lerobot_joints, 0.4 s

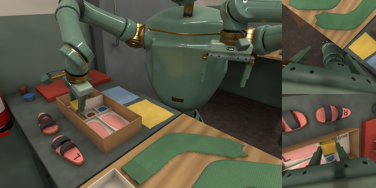R joints -39 144 44 98 141 -100 102, 530 -304 81, -14 -31 -94, -38 -86 34, 45. L joints 137 46 -92 133 -97 110 -129, 370 161 183, 0 0 -100, 0 -100 0, 110. Torso joints 179. Base. Camera 954 105 414, -82 -32 -47, -36 93 0
{"right_j1.pos": -39.0, "right_j2.pos": 144.3, "right_j3.pos": 43.6, "right_j4.pos": 97.9, "right_j5.pos": 140.6, "right_j6.pos": -100.4, "right_j7.pos": 101.8, "right_grip.pos": 41, "left_j1.pos": 136.8, "left_j2.pos": 46.3, "left_j3.pos": -91.8, "left_j4.pos": 132.8, "left_j5.pos": -96.7, "left_j6.pos": 110.4, "left_j7.pos": -129.3, "left_grip.pos": 100, "t1.pos": 179.2, "forward.pos": 0.0, "left.pos": 0.0, "turn_left.pos": 0.0}

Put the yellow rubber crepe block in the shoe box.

{"right_j1.pos": -40.3, "right_j2.pos": 143.8, "right_j3.pos": 44.6, "right_j4.pos": 98.0, "right_j5.pos": 139.5, "right_j6.pos": -100.6, "right_j7.pos": 102.4, "right_grip.pos": 34, "left_j1.pos": 136.6, "left_j2.pos": 46.3, "left_j3.pos": -91.9, "left_j4.pos": 132.8, "left_j5.pos": -96.8, "left_j6.pos": 110.3, "left_j7.pos": -129.3, "left_grip.pos": 100, "t1.pos": 179.7, "forward.pos": 0.0, "left.pos": 0.0, "turn_left.pos": 0.0}
